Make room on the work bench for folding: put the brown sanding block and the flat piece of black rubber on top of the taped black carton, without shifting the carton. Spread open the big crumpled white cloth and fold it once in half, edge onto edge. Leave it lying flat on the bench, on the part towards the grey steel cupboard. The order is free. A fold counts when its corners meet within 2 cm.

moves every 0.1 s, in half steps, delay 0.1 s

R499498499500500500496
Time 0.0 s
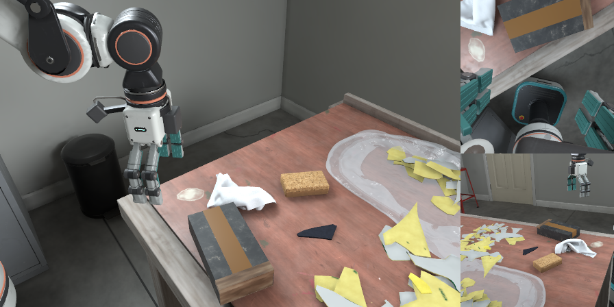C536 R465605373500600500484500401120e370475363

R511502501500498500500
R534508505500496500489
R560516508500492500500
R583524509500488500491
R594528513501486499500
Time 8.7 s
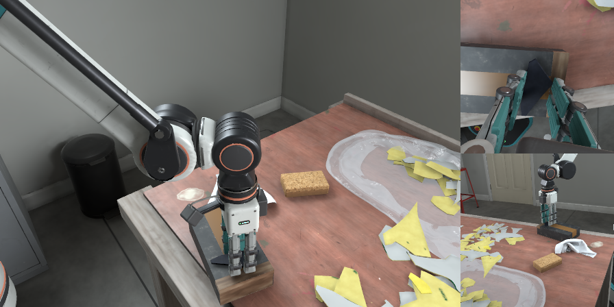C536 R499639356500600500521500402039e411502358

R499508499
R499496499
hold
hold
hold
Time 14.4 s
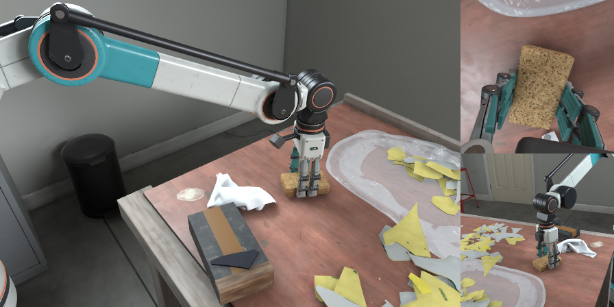C536 R541647422500600500510500401061e431545389

R491400492
R468414473499496499500
R443438451500492500500
R427466436500490500500
R419490430500488500500
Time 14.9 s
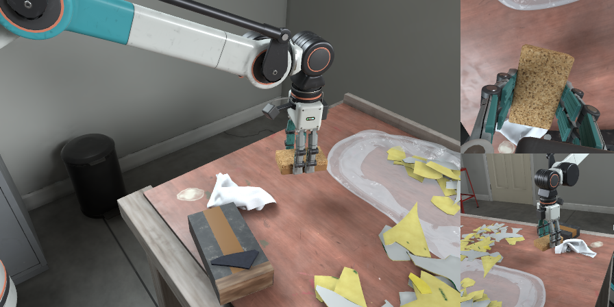C536 R532627415500600500514500401061e422520383

R416502430500488500500
R416502427500488503500
R416500427500488503500
R416502427499488501500
R416502430499488501500
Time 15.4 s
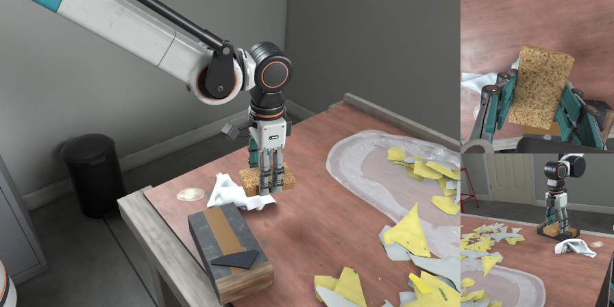C536 R510628396501600501525500403061e409502374

R416504430499490501500
R423516435499490501500
R437530444499490501500
R464540468
R487540488
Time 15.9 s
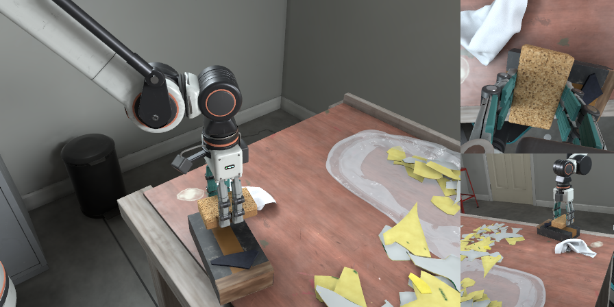C536 R490633379501600500535500406061e404496368

R499524499
hold
hold
hold
R499498499
